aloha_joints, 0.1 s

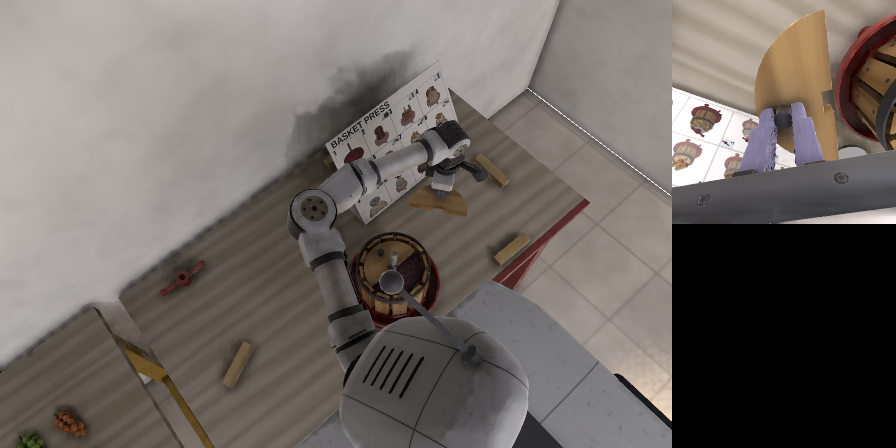R joints 13 101 99 90 79 81 44, 547 -471 954, 0 -1 -100, -58 81 -1, 16. Torso joints 685. Base. Camera 143 94 2147, 38 -23 -90, -63 -77 -8
[0.224, 1.758, 1.732, 1.563, 1.383, 1.407, 0.762, 0.14, 0.685, 0.000, 0.000, 0.000]

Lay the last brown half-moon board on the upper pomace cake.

[0.180, 1.782, 1.689, 1.691, 1.372, 1.431, 0.953, 0.00, 0.686, 0.000, 0.000, 0.000]
